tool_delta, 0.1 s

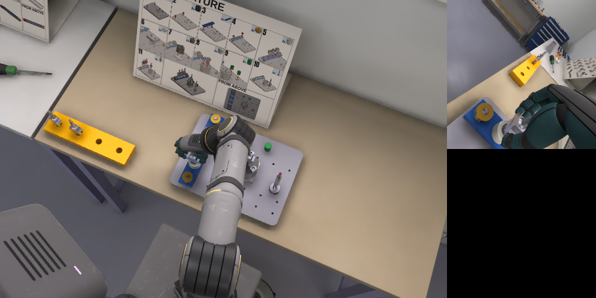R -68 1034 396, 2 100 -3, -93 3 37, 32, tips 13 17 105, 17 62 105, 4 61 105. Base. Camera 1126, 1 93 38, 100 -1 0

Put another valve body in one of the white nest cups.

R500500500500500500504t500498500i500502500m500502500 B500500500
